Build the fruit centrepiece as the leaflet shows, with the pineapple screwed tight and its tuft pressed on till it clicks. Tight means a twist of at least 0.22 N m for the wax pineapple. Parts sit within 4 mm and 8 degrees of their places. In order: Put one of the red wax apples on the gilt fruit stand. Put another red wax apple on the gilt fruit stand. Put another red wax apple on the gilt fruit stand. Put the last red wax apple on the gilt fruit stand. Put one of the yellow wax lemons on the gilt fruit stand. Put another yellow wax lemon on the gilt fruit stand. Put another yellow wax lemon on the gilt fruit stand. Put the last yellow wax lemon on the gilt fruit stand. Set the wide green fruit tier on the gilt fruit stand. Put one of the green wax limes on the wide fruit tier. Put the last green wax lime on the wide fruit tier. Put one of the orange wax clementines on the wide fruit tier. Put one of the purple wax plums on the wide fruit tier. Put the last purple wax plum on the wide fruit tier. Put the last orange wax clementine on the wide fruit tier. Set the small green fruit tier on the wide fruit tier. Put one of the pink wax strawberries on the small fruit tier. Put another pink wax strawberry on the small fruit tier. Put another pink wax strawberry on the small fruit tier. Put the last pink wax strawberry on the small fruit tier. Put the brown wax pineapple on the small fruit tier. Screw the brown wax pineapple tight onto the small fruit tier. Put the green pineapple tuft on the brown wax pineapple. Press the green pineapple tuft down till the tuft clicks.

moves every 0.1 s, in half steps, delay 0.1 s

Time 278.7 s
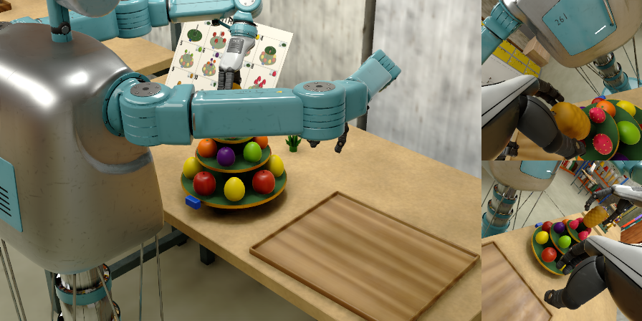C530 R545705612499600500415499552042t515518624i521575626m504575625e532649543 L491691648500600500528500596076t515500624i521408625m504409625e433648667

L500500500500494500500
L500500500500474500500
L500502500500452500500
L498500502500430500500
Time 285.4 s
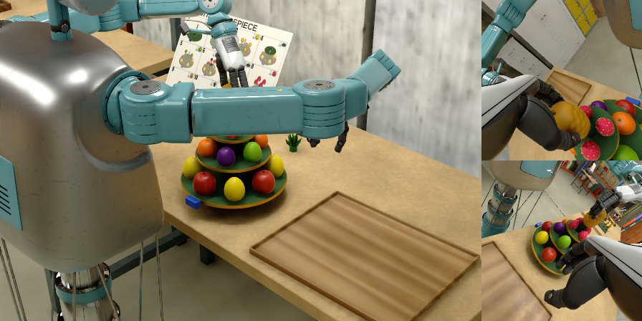C530 R545705612500600500415500552042t515518624i521575626m504575625e532649543 L491691649501600500461501592047t515485624i521423625m504423625e416651686

L498500498502574502500e565490437
L498500498502568502500e559480434
L498500498502556502500e549474437
L498500498502538500500e533482454
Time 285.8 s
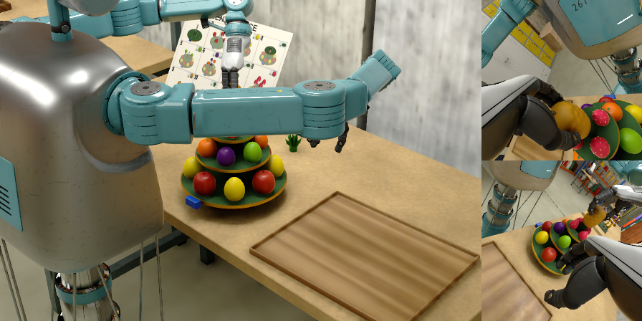C530 R545705612499600500415500552042t515518624i521575626m504575625e532649543 L491691649501600499511501599047t516486624i521423625m504424625e428649674

hold
hold
hold
hold
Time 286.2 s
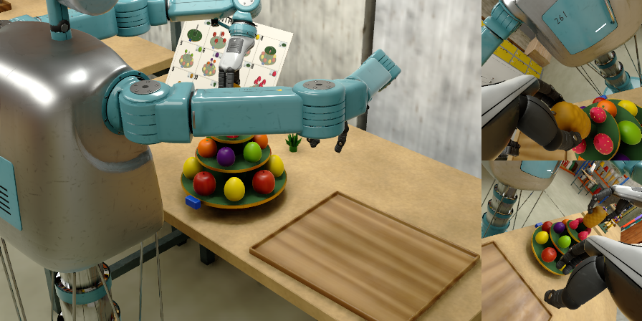C530 R545706612499600500415500552042t515518624i521575626m504575625e532649543 L491691648501600499528501596047t517486624i521424625m504424625e432647668

Lt500495500i500501500m500501500
Lt499500500i499500500m500500501
Lt500501500i500499500m500499500
L498500500t500501500i500498500m500498500
L498500500502500502500t500501500i500497500m500497500
Lt500502500i500496500m500496500
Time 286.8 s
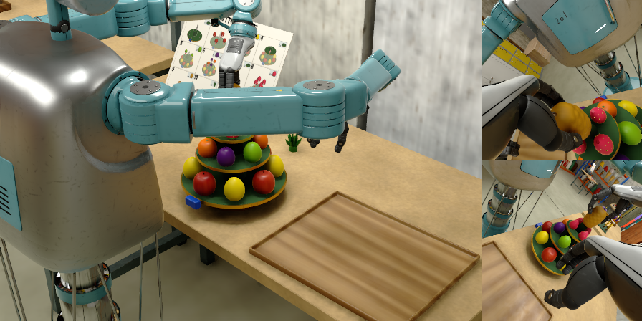C530 R545705612499600500415500552042t515518624i521575626m504575625e532649543 L491691648501600499528501596050t516489624i521423625m504423625e432647668

L500500502t500508500i500491500m500490500
Lt499513500i500487501m500487500
Lt499509500m500489500
Lt499504500i500494500
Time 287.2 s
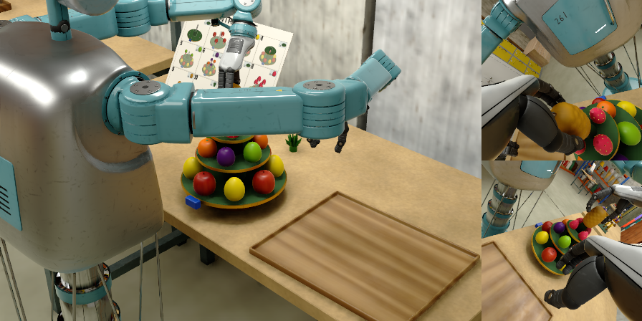C530 R545705612499600500415500552042t515518624i521575626m504575625e532649543 L491691648500600499528500596066t516496624i521414625m504414625e432647668

Lt500499500
Lt500499500
L500500500500488500500
L500500500500466500500
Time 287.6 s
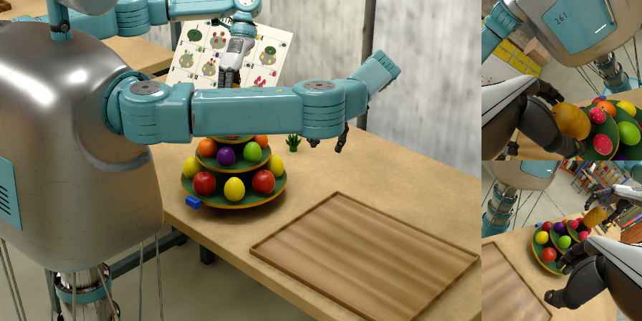C530 R545705612499600500415499552042t515518624i521575626m504575625e532649543 L491691648500600500527500596076t515499624i521408625m504408625e432647668

L500500502500442500500
L500500502500422500500e430500575
L500500500500410500500e422490574
L498500498498406498500e423480565
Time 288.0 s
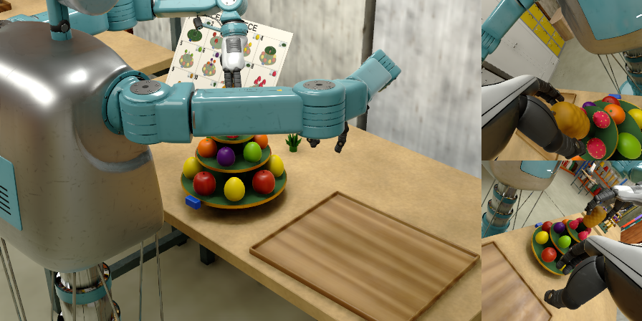C530 R545705612499600500415499552042t515518624i521575626m504575625e532649543 L491691649500600501473499596076t515499624i521408625m504408625e419646683

L498500498498406498500e432468549
L500498498498406498500e443450532
L500502498498410500500e459434513
L502496500498416498500e476414494
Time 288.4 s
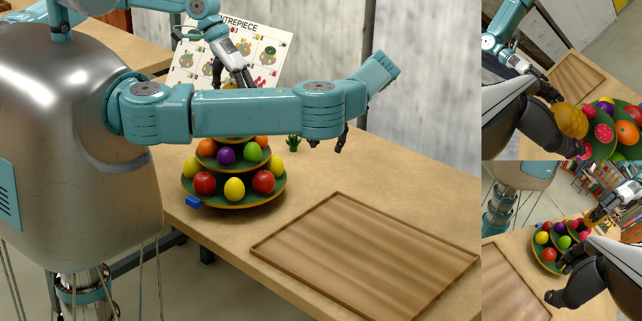C530 R545705612499600500415499552042t515518624i521575626m504575625e532649543 L491692648500600501424499565076t515499624i521408625m504408625e409641690

L500498500498420498500e490410479
L500498498498424500500e502424470
L498502498500424500500e512466479
L500502500500420500500e521490482
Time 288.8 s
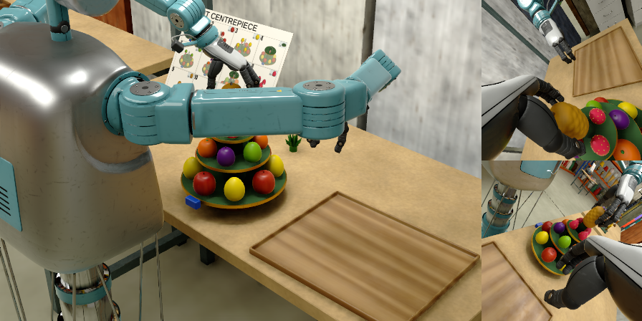C530 R545706612499600500415499552042t515518624i521575626m504575625e532649543 L491692648500600501400499506076t515499624i521408625m504408625e407622686

L502498502500412500500e534486470
L502498500500406500500e548478453
L502498498500406498500e554480444
L502500500500406500500e559486438
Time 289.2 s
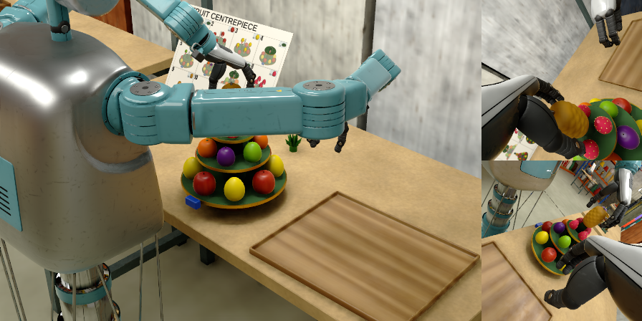C530 R545705612499600500415500552042t515518624i521575626m504575625e532649543 L491691648500600500413500451076t515499624i521408625m504408625e413620680

L500500500500406500500e560508444
L500500500500404500500e561546458
L500502498500406500500e560578468
L500502500500416502500e552578470
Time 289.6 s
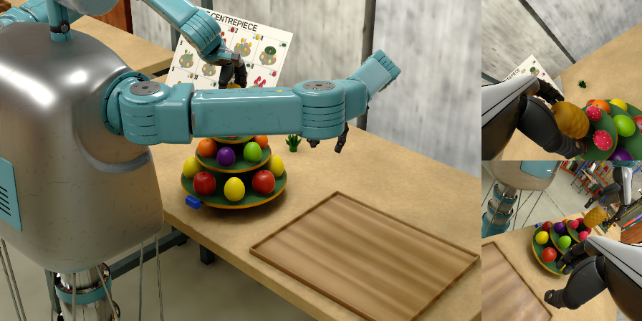C530 R545706612499600500415500552042t515518624i521575626m504575625e532649543 L491691648501600500463500407076t515499624i521408625m504408625e425622670

L498502500500430502500e541554467
L496502498500454502500
L498502498500480502500
hold
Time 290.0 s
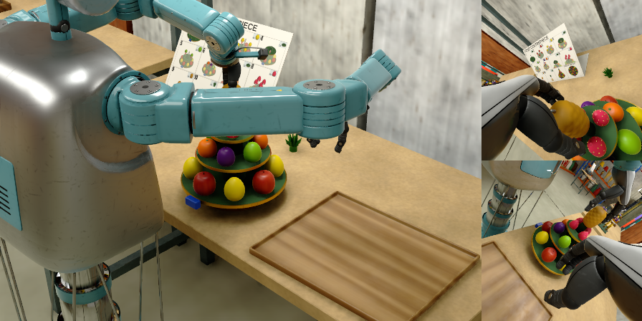C530 R545705612499600500415499552042t515518624i521575626m504575625e532649543 L491691648500600500506500400076t515499624i521408625m504408625e433634664

hold
Lt500499500i500501500m500501500
Lt500494500i500505500m500505500
hold
Lt500494500i500505500m500505500
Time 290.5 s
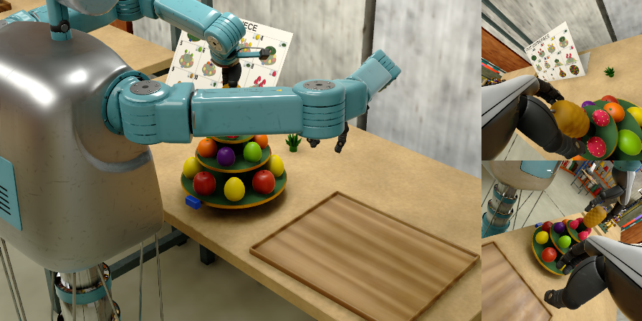C530 R545705612499600500415499552042t515518624i521575626m504575625e532649543 L491691648499600500506500400070t516496624i521411625m504411625e433634663

Lt500495500i500505500m500505500
Lt500495500i500505500m500505500
Lt500495500i500505500m500505500
Lt499495500i500505500m500505500
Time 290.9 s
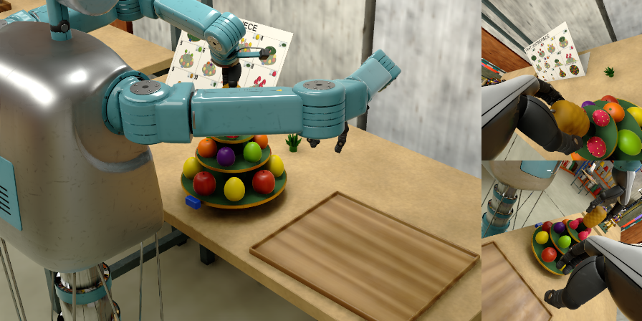C530 R545705612499600500415499552042t515518624i521575626m504575625e532649543 L491691648499600500506500400060t516491624i521416625m504416625e433634663

Lt499496500i500505500m500505500
Lt500496500i500501500m500505500
Lt500496500i500499500m499500500
Lt500496500i500499500m500499500
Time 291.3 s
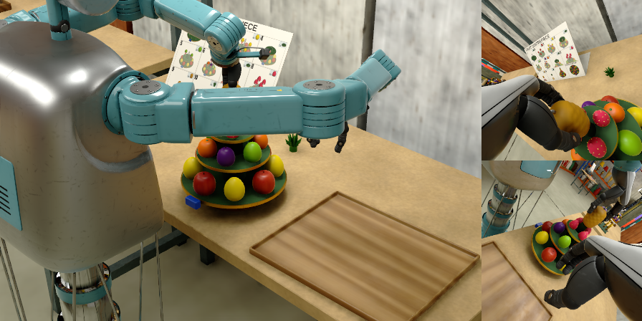C530 R545705612499600500415500552042t515518624i521575626m504575625e532649543 L491691649499600500506500400050t515486624i521419625m504421625e433634663

Lt500499500i500502500m500501500
Lt500496500i500506500m500504500
Lt500494499i500507499m500506499
L500500500500510500500m500505499
L500500498500528500500t501493499m500505499
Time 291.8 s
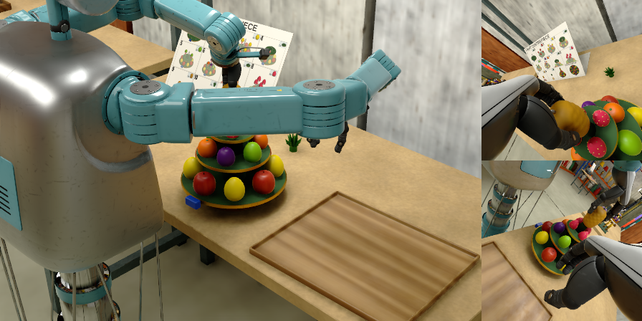C530 R545705612499600500415500552042t515518624i521575626m504575625e532649543 L491691649499600500505500400048t515484624i521420625m504421625e433634664

L498500498500548500500e477500534
L498500500500562500500e468506548
L500498500500570500500t499493499i500506500e462504551
L502500500500572500500e458498549
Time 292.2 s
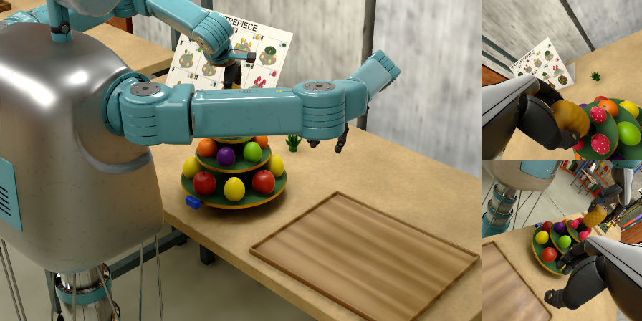C530 R545705612499600500415499552042t515518624i521575626m504575625e532649543 L491691649499600500469500405048t516484624i521420625m504422625e427634672

L502500500500572500500e454498549
L500500500498572500500e452502549
L500500498498572500500e450504546
L500500498498572500500
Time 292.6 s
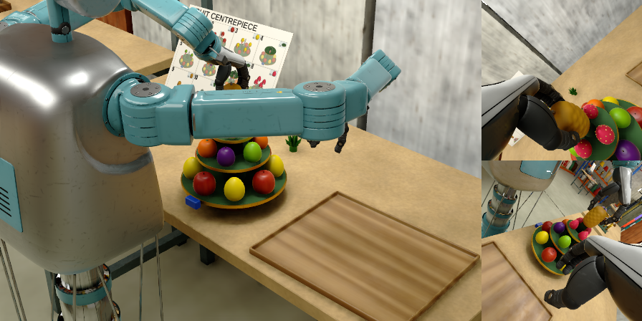C530 R545705612499600500415499552042t515518624i521575626m504575625e532649543 L491691649499600501430500429048t515484624i521421625m503422625e420634680

L500500498500572500500
L500500498500572500500
L498500498498572500500
L498500498498572500500
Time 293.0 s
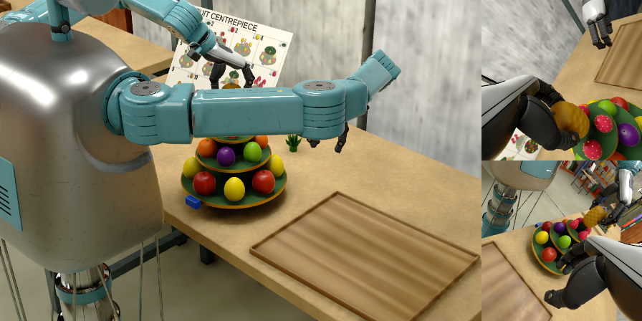C530 R545705612499600500415500552042t515518624i521575626m504575625e532649543 L491691649500600501403500474048t514484624i521421625m503422625e410637688

L500500498500572500500
L500500498500572500500
L498500498500572500500
L498500498500572500500
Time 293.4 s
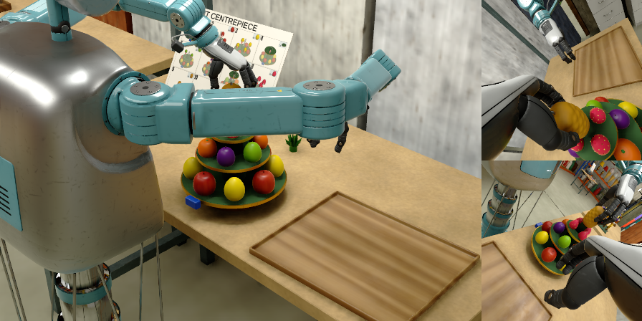C530 R545705612499600500415500552042t515518624i521575626m504575625e532649543 L491691649500600500403500526048t514485624i521421625m503422625e406642692

L500500498500572500500t502492500i499504500m501504499
L500500498500574500500e529528484
L500500498500574500500e540522477
L500500498502574500500e546518469
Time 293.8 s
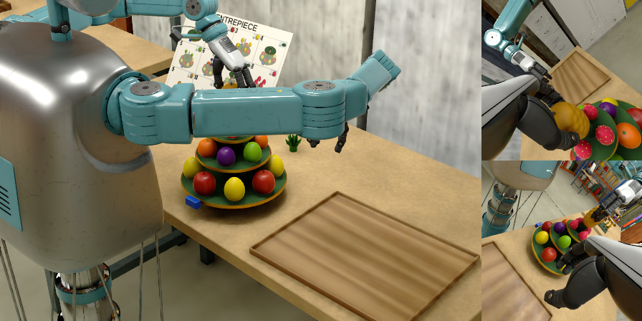C530 R545705612500600500415500552042t515518624i521575626m504575625e532649543 L491691649501600500434501575048t515485625i521422626m504423625e411650689

L500502498502574500500e553512462
L500502498502572500500
L500502498500572502500
L500502498502574502500e565482435
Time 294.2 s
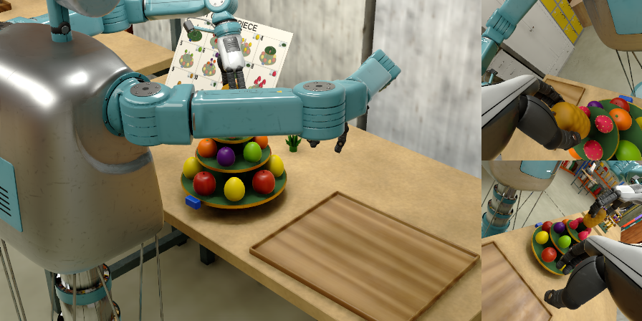C530 R545705612500600500415500552042t515518624i521575626m504575625e532649543 L491691649501600500475501597048t516486625i520422626m504423625e419651683

L500500498502566500500e559474434
L500500498502554500500e549480439
L498500498502536502500t498491499m500501500e533486454
hold
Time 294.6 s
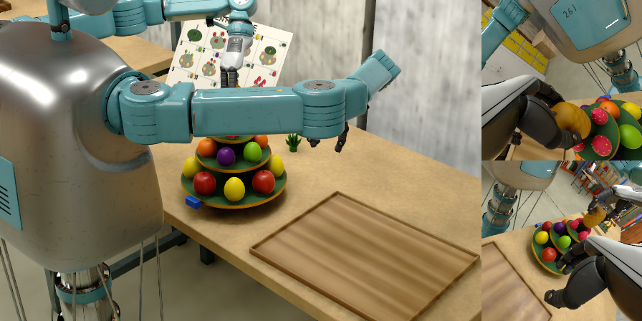C530 R544706612499600500415500552042t515518624i521575626m504575625e532649543 L491691648501600499524501597048t517486625i521423626m504424625e432648668

hold
L498500498502502500500
hold
Lt498491499i500502500
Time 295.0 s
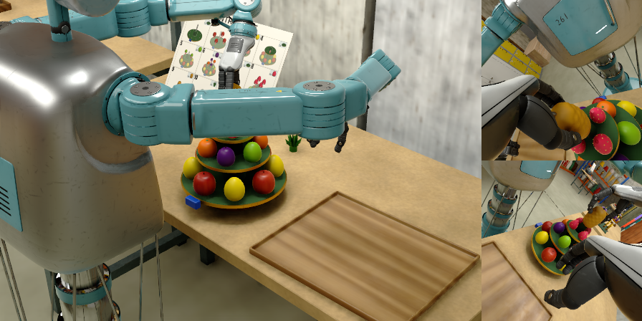C530 R545705612499600500415500552042t515518624i521575626m504575625e532649543 L491691649501600499528501596048t516486625i521423626m504423625e432647668

Lt499496500i500501500
Lt500501500i500499500m500499500
hold
L500502500t500501500i500498500m500498500
Lt500501500i500497500m500497500
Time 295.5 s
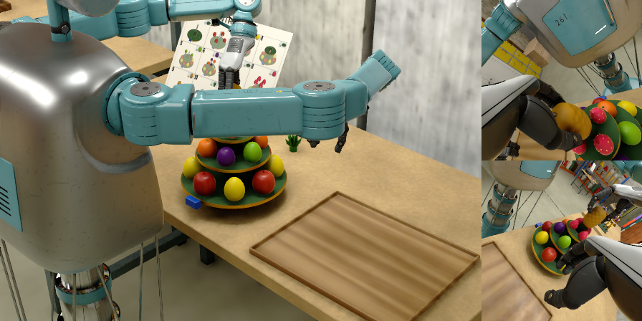C530 R545705612499600500415500552042t515518624i521575626m504575625e532649543 L491691648501600499529501596051t517489625i521422626m504423625e432647668

Lt499503500i500496500m500496500
Lt499509500i500491500m500490500
Lt499511500i500488500m500487500
Lt499508500
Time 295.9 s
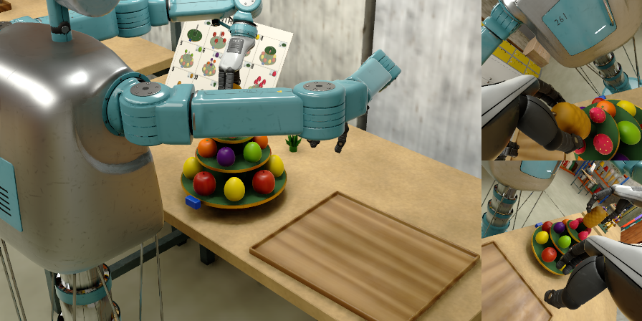C530 R545705612499600500415499552042t515518624i521575626m504575625e532649543 L491691648500600500529500596068t516496625i521413626m504413625e432647667

hold
Lt500500499
hold
L500500500500484500500
L500500500500462500500
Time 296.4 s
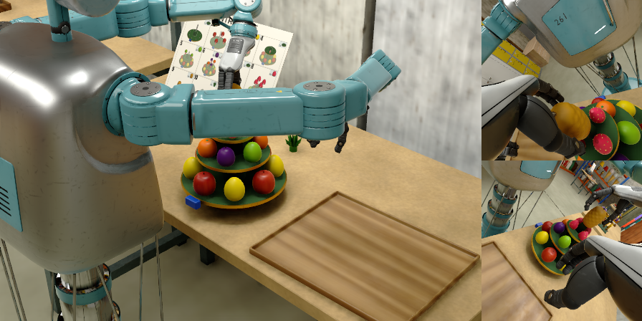C530 R545705612499600500415499552042t515518624i521575626m504575625e532649543 L491691648500600500529500596076t515499624i521408626m504407625e432647667

L500500502500440500500
L500500502500420500500e430498575
L500500500500410500500e422490572
L500498500498406498500e423480563
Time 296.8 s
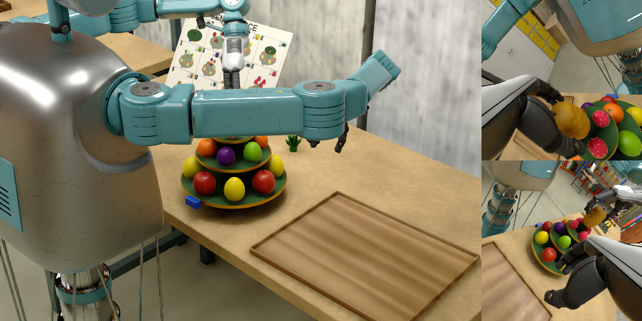C530 R545705612499600500415499552042t515518624i521575626m504575625e532649543 L491691649500600501480499598076t515499624i521408626m504407625e419647683

L500498500498406498500e430470549
L500498500498406498500e443452532
Re500492502 L500500498498410498500e459434515
L500498498498416498500e474414496
